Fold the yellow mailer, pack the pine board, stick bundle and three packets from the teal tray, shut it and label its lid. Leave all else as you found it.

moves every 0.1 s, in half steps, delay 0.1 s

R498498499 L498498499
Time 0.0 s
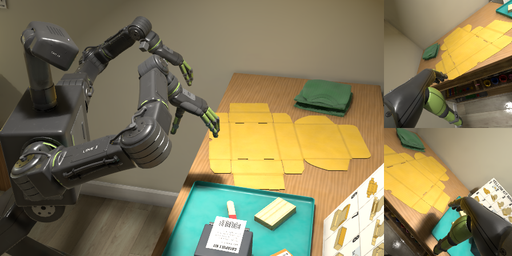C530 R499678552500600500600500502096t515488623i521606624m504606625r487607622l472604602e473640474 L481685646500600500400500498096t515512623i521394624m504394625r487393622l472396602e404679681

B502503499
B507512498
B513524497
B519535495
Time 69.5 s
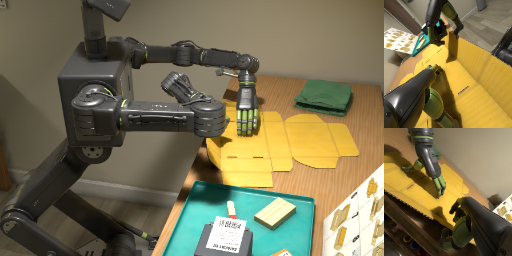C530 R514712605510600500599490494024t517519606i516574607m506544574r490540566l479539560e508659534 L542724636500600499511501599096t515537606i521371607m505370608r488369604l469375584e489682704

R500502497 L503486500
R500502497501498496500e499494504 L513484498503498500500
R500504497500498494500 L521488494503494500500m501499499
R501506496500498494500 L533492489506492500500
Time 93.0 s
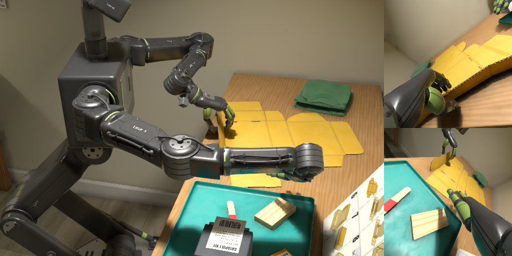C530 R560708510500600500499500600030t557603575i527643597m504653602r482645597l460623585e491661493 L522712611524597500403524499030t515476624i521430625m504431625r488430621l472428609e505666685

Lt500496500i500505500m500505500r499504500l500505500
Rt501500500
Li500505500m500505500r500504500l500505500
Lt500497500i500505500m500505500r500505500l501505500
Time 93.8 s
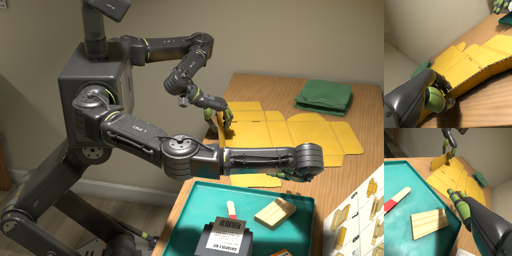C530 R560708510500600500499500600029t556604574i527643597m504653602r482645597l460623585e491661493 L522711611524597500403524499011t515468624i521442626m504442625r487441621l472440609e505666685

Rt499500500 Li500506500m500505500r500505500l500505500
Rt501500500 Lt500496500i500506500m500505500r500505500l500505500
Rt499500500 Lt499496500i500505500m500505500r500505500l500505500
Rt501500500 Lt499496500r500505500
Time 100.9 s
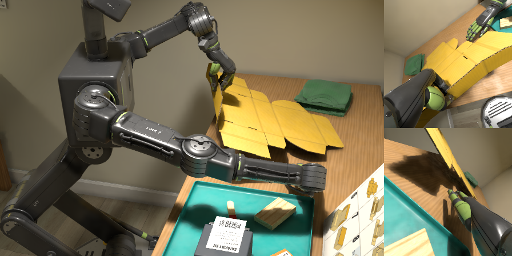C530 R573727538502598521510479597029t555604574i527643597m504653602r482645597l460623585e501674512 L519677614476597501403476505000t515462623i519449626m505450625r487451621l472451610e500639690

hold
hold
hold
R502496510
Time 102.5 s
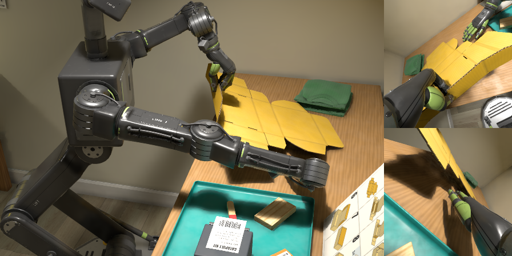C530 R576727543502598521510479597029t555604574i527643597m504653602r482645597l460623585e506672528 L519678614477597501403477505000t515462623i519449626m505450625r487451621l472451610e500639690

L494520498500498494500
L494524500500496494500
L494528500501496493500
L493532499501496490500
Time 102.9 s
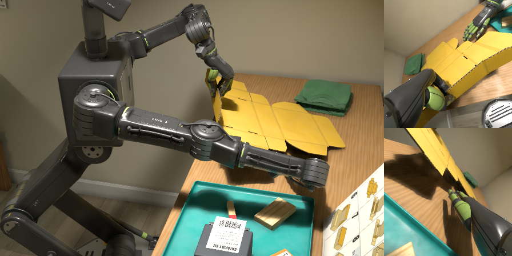C530 R576727543502598521510479597029t555604574i527643597m504653602r482645597l460623585e506672528 L518684613482598501402482502000t515462623i519449626m505450625r487451621l472451610e501642690

L491536498501496490500
L493540499499498489500
L493540499499500489500
L493540499499500489500
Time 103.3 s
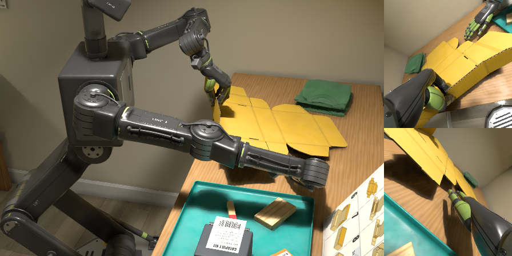C530 R576727542502598521510479597029t555604574i527643597m504653602r482645597l460623585e506672528 L517692613489599500401489501000t515462623i519449626m505450625r487451621l472451610e502646690

L492542501500500487500
L490540499500500487500
L490536499499500489500e504516495
L490532502499500489500
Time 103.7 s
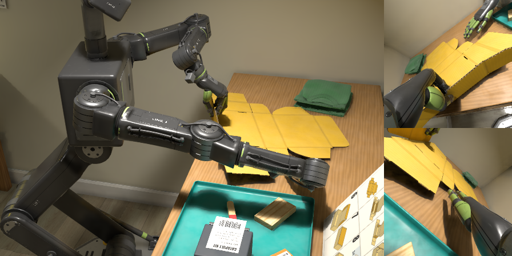C530 R576727543502598521510479597029t555604574i527643597m504653602r482645597l460623585e506672528 L516702613499600500400499501000t515462623i519449626m505450625r487451621l472451610e503651689

L490528502499500489500
L492526501501498490500
L494522498501498490500
L494518498499500492500t500478491i501516493r500502499
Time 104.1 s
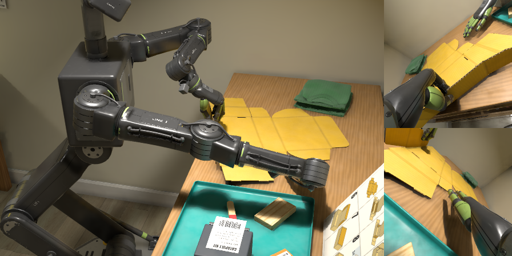C530 R576727543502598521510479597029t555604574i527643597m504653602r482645597l460623585e506672528 L515708613507600500400507500000t515462623i519449626m505450625r487451621l472451610e504655687

L494516500500500494500
L496508502500500497500
hold
hold
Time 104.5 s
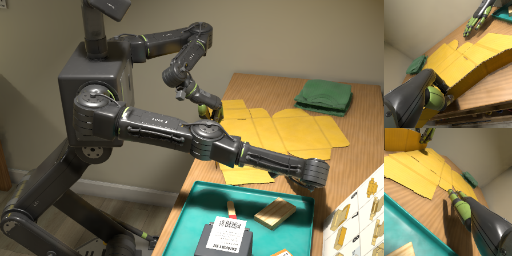C530 R576727543502598521510479597029t555604574i527643597m504653602r482645597l460623585e506672528 L515711613510599500401510501000t515462624i518450625m505450625r487451621l472451610e505657686

hold
hold
L499498502
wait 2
L500498500
R495498496 L500498497 B500500502
R494498492 L498498496500502500500 B500500504
hold
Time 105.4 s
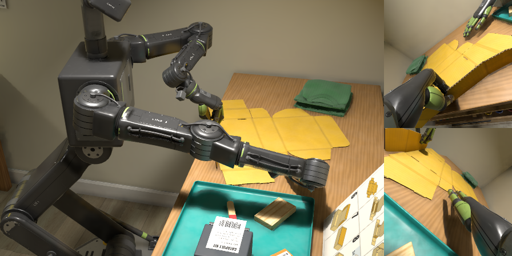C530 R576727542502598521510479597029t555604574i527643597m504653602r482645597l460623585e506672527 L515711613510599500401510501000t515462624i518450625m505450625r487451621l472451610e504657687

hold
hold
R496498499e486504449
R487496500e471506401
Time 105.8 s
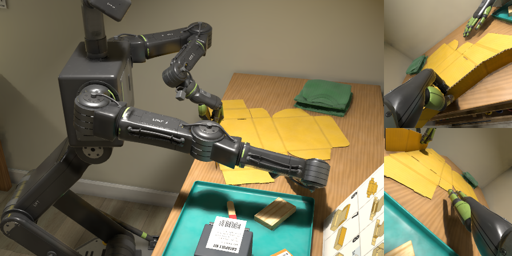C530 R576727543502598521510479597029t555604574i527643597m504653602r482645597l460623585e505672523 L515711613510599500401510501000t515462624i518450625m505450625r487451621l472451610e504657687

R476494498
R473490498
R473494501
R480494501
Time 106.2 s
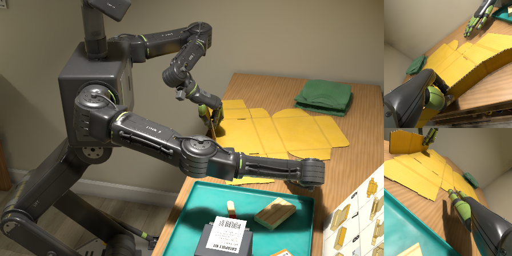C530 R572727542502598520510480597029t555604574i527643597m504653602r482645597l460623585e498673506 L515711613510599500401510501000t515462624i518450625m505450625r487451621l472451610e504657687

R487496502
hold
hold
hold
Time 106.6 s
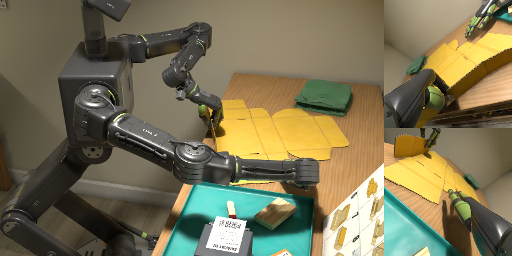C530 R570726542502598521510479597029t555604574i527643597m504653602r482645597l460623585e497673503 L515711613510599500401510501000t515462624i518450625m505450625r487451621l472451610e504657687

R497496497 L498498499 B500500502
R492496491500502500500 L500498494500502500500 B500500504
R490498484500504500500 L498498490500504500500 B501500508
R487498478500504500500 L499498486500504500500 B501500511
R484498473500506500500 L499498483500506500500 B501500514
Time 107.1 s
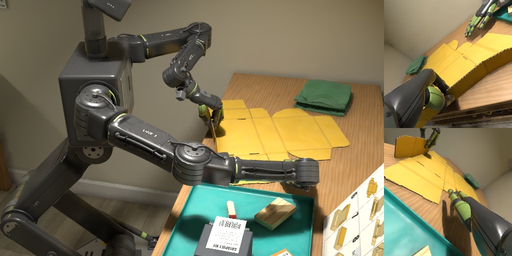C530 R570726542502598521510479597029t555604574i527643597m504653602r482645597l460623585e497673501 L515711613510600500400510501000t515462624i518450625m505450625r487451621l472451610e503657687

R481498467500506500500 L499498480500506500500 B501500516
R480496465500508500500 L498498477498508499500 B501500519
R480496462500508500500 L500498476498508499500 B501500520
R478498458500508500500 L500498476500508500500 B502500521
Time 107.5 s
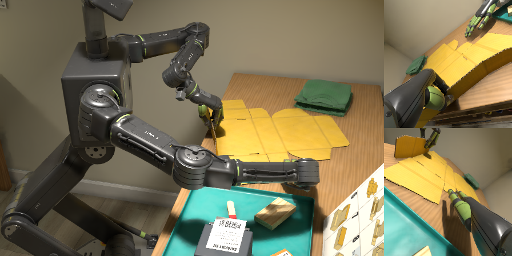C530 R570726542502598521510479597029t555604574i527643597m504653602r482645597l460623585e498673497 L515711613510599500401510501000t515462624i518450625m505450625r487451621l472451610e501657688

R477498456500508500500e472492462 L499498473500508500500 B502500522
R478498458500508500500 L501498474500508500500 B502500522
R480496462500508500500 L500498476500508500500 B501500520
R479498463500508500500 L497498479500508500500 B501500519
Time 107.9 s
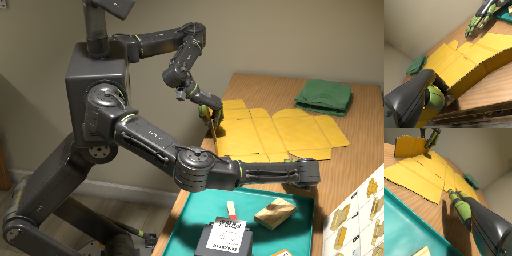C530 R570726542502598521510479597029t555604574i527643597m504653602r482645597l460623585e499672494 L515711613510599500401510501000t515462624i518450625m505450625r487451621l472451610e498657688

R481498467500506500500 L497498482498508499500 B501500518
R485496471500506500500 L499498483498506499500e506492487 B501500515
R487496478 L499498486500504500500e506494490 B501500512
R489498482500504500500 L499496489e506498490 B501500509
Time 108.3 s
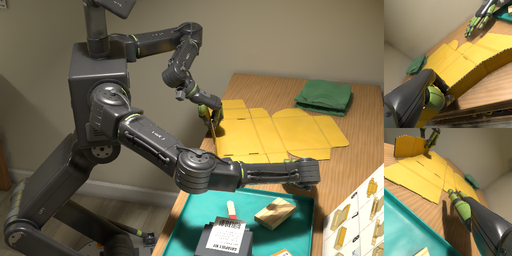C530 R570726542502598521509479597029t555604574i527643597m504653602r482645597l460623585e499671492 L515711613510599500401510501000t515462624i518450625m505450625r487451621l472451610e495656689

R491500489 L498498496500502500500 B500500506
L498496499
hold
L499498502
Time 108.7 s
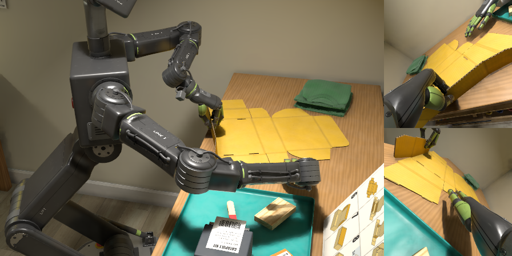C530 R570726542502598521509479597029t555604574i527643597m504653602r482645597l460623585e499671492 L515711613510599500401510501000t515462624i518450625m505450625r487451621l472451610e495657689

hold
hold
R504498498500498500500 L497490503500502503500
R511498494 L496482502499504504500
R518498489500496500500 L496476502499506507500
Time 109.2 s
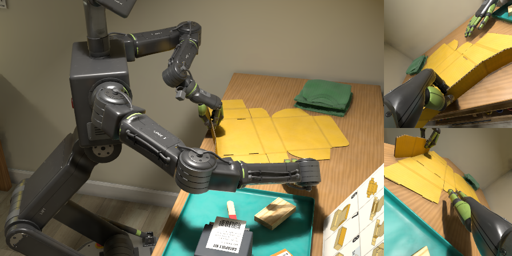C530 R571727542501598521509479597029t555604574i527643597m504653602r482645597l460623585e501671493 L514709613508600500400508502000t515462624i518450625m505450625r487451621l472451610e494656690

R520500483500494500500 L497474503501508508500
R517500486 L500468503501508508500
R512500492498496499500 L503462500499506510500
R505498497 L506458500501506511500
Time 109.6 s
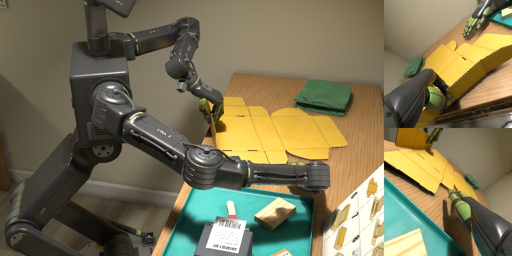C530 R575727538501598521506479598029t555604574i527643597m504653602r482645597l460623585e505672499 L514704613503600500400503507000t515462624i518449625m505450625r487452621l472451610e493652692

L509456502502508513500i502517492m500505497r501500500
L507454501501510514500
L508452499501508514500t498478490r501502499e494470500
L507454501501506514500i501516493
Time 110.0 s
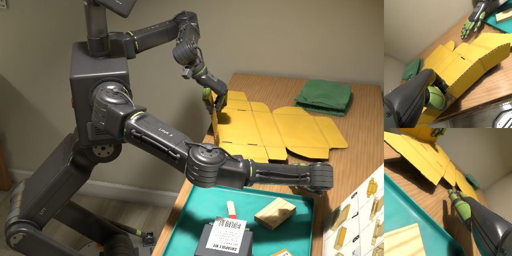C530 R576727538501598521505479598029t555604574i527643597m504653602r482645597l460623585e505672499 L517693613491600502401491513000t515462624i519449625m505450625r488452621l472451610e491646693

L506454500501504511500
L504458501502502510500
L503462503502500510500t499479491i502518492r500501500
L506468502501500508500
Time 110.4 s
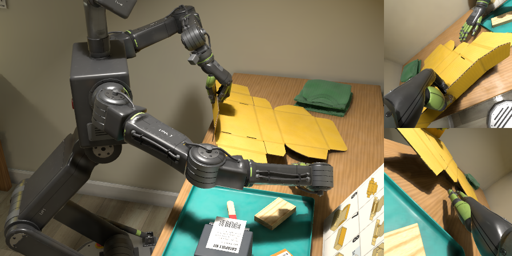C530 R576727538501598521505479598029t555604574i527643597m504653602r482645597l460623585e505672499 L518685613483599503403483515000t514462623i517449625m504450625r488452621l472451610e491641692

L506474502502500507500
L503476503500502506500i499514494r500502499
L500478500499502504500i498512495
L499488502
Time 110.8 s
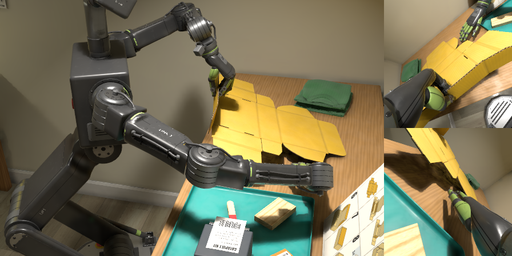C530 R576727538501598521505479598029t555604574i527643597m504653602r482645597l460623585e505672499 L519679613478597503404478516000t515462624i522449626m505450625r488452621l472451610e491639690

hold
L497498503
hold
Li499514494m500505498r501504498
hold
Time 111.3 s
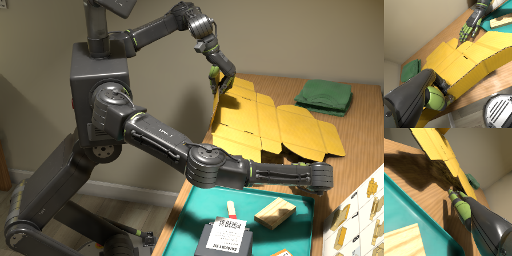C530 R576727538501598521505479598029t555604574i527643597m504653602r482645597l460623585e505672499 L519679613478597503404478516000t515462624i522449626m504450625r488452621l472451610e491639690

hold
R499496502 Li497511496m500504498
hold
hold
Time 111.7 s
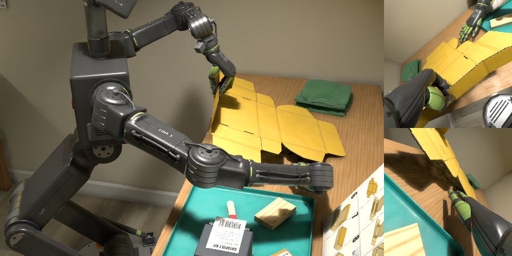C530 R576727538501598521505479598029t555604574i527643597m504653602r482645597l460623585e505672499 L519679613478597503404478516000t515462624i521449626m504450625r488452621l472451610e491639690

R497498503 Li498513495
hold
R495502503 L499496502502498501500
R489508506 L499494502502496501500
R488512508 L499492502500496500500
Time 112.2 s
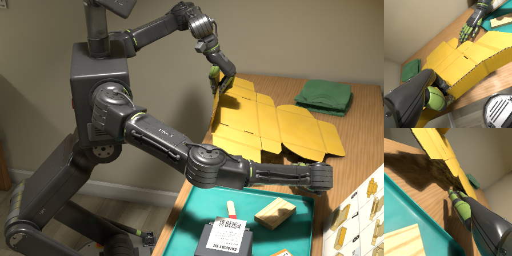C530 R575728539501598521505479598029t555604574i527643597m504653602r482645597l460623585e505673498 L519678613477597504404477514000t515462624i522450626m504450625r488452621l472451610e491638690

R489510509 L499490502499494502500
R492506512 L497490503500492503500
R496500517 L499490502
R496498526 L499492502500496500500
